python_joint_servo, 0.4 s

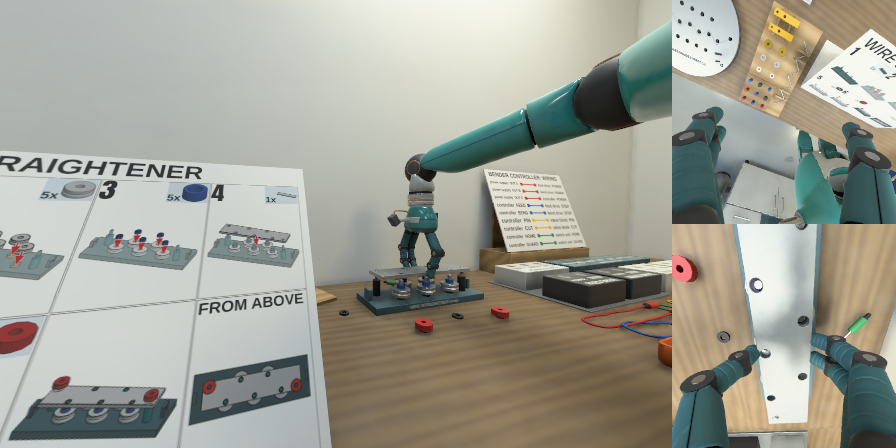R joints 89 97 -87 80 106 -78 24, 443 -565 76, 0 -1 -100, 92 -39 0, 52, tips 0 -35 145, 12 34 146, -12 34 146. L joints 131 69 -84 71 -65 114 -55, 488 283 376, 0 0 -100, 0 -100 0, 126, tips 0 75 145, 12 -74 147, -12 -74 147. Torso joints 464. Base. Head -41 2. Camera 176 -60 201, 75 -66 -4, -66 -75 0
right.servo_j([1.545, 1.693, -1.521, 1.393, 1.849, -1.369, 0.411])
right.gripper.move(0.052)
right.move_thumb(0.000, -0.035, 0.145)
right.move_index(0.012, 0.034, 0.146)
right.move_middle(-0.012, 0.034, 0.146)
left.servo_j([2.291, 1.199, -1.460, 1.235, -1.131, 1.996, -0.965])
left.gripper.move(0.126)
left.move_thumb(0.000, 0.075, 0.145)
left.move_index(0.012, -0.074, 0.147)
left.move_middle(-0.012, -0.074, 0.147)
torso.move(0.464)
base.move(0.000, 0.000, 0.000)
head.move(-0.722, 0.037)

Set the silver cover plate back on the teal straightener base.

right.servo_j([1.527, 1.688, -1.524, 1.394, 1.849, -1.347, 0.412])
right.gripper.move(0.037)
right.move_thumb(0.000, -0.007, 0.136)
right.move_index(0.012, 0.012, 0.141)
right.move_middle(-0.012, 0.012, 0.141)
head.move(-0.720, 0.037)
